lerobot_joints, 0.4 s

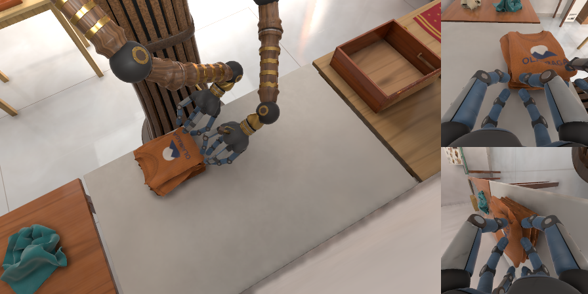R joints -23 45 -115 62 56 -110 52, 343 -2 858, 22 -81 -54, 64 54 -55, 48, tips 0 -34 179, 34 0 179, 0 34 179, -34 0 179. L joints 81 26 -113 77 89 -57 43, 498 37 855, 2 -84 -54, -65 -42 63, 36, tips 0 27 179, 27 0 179, 0 -28 179, -27 0 179. Torso joints 630. Base. Camera 944 -10 1855, -42 9 -90, 36 93 -7
{"right_j1.pos": -23.4, "right_j2.pos": 45.2, "right_j3.pos": -115.1, "right_j4.pos": 61.5, "right_j5.pos": 56.2, "right_j6.pos": -110.2, "right_j7.pos": 51.6, "right_grip.pos": 25, "right_thumb_x.pos": 0.0, "right_thumb_y.pos": -33.7, "right_thumb_z.pos": 178.9, "right_index_x.pos": 33.6, "right_index_y.pos": 0.1, "right_index_z.pos": 179.2, "right_middle_x.pos": -0.1, "right_middle_y.pos": 34.1, "right_middle_z.pos": 178.8, "right_ring_x.pos": -33.8, "right_ring_y.pos": -0.2, "right_ring_z.pos": 178.6, "left_j1.pos": 80.6, "left_j2.pos": 25.8, "left_j3.pos": -113.3, "left_j4.pos": 77.2, "left_j5.pos": 89.1, "left_j6.pos": -56.8, "left_j7.pos": 42.6, "left_grip.pos": 18, "left_thumb_x.pos": 0.0, "left_thumb_y.pos": 27.4, "left_thumb_z.pos": 178.9, "left_index_x.pos": 27.3, "left_index_y.pos": 0.3, "left_index_z.pos": 179.3, "left_middle_x.pos": -0.2, "left_middle_y.pos": -27.8, "left_middle_z.pos": 178.9, "left_ring_x.pos": -27.4, "left_ring_y.pos": -0.1, "left_ring_z.pos": 178.7, "t1.pos": 630.4, "forward.pos": 0.0, "left.pos": 0.0, "turn_left.pos": 0.0}

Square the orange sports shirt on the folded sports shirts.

{"right_j1.pos": -28.5, "right_j2.pos": 45.7, "right_j3.pos": -112.6, "right_j4.pos": 57.6, "right_j5.pos": 57.9, "right_j6.pos": -109.7, "right_j7.pos": 50.8, "right_grip.pos": 25, "right_thumb_x.pos": 0.0, "right_thumb_y.pos": -33.6, "right_thumb_z.pos": 178.9, "right_index_x.pos": 33.8, "right_index_y.pos": 0.1, "right_index_z.pos": 179.2, "right_middle_x.pos": -0.1, "right_middle_y.pos": 34.0, "right_middle_z.pos": 178.9, "right_ring_x.pos": -33.6, "right_ring_y.pos": -0.2, "right_ring_z.pos": 178.7, "left_j1.pos": 82.4, "left_j2.pos": 26.9, "left_j3.pos": -113.8, "left_j4.pos": 77.7, "left_j5.pos": 90.1, "left_j6.pos": -58.2, "left_j7.pos": 41.8, "left_grip.pos": 18, "left_thumb_x.pos": 0.0, "left_thumb_y.pos": 27.2, "left_thumb_z.pos": 178.9, "left_index_x.pos": 27.1, "left_index_y.pos": 0.3, "left_index_z.pos": 179.3, "left_middle_x.pos": -0.3, "left_middle_y.pos": -27.5, "left_middle_z.pos": 178.8, "left_ring_x.pos": -27.6, "left_ring_y.pos": -0.4, "left_ring_z.pos": 179.3, "t1.pos": 630.8, "forward.pos": 0.0, "left.pos": -0.1, "turn_left.pos": 0.0}
